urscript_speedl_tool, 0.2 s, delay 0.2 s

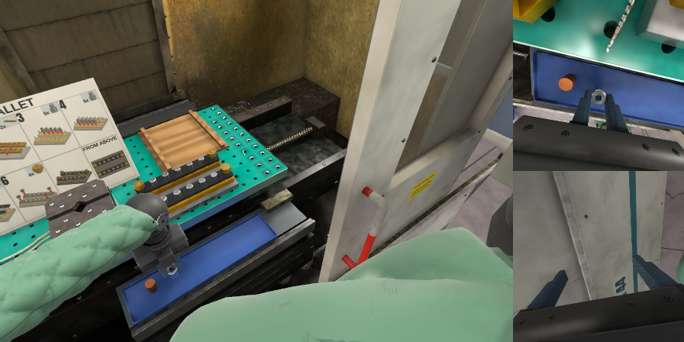R 512 843 405, -47 58 67, 36 81 -45, 110. L -236 672 364, 0 100 0, 83 0 56, 23. Base. Camera 1568, -3 70 72, 100 4 0

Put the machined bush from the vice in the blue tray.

speedl(in_tool([0.000, 0.000, 0.000, 0.00, 0.00, 0.00]), a=5) # right
rq_move(0) # right
speedl(in_tool([0.000, 0.004, 0.012, 0.00, 0.00, 0.00]), a=5) # left
rq_move(255) # left
set_base([0.000, 0.000, 0.00])
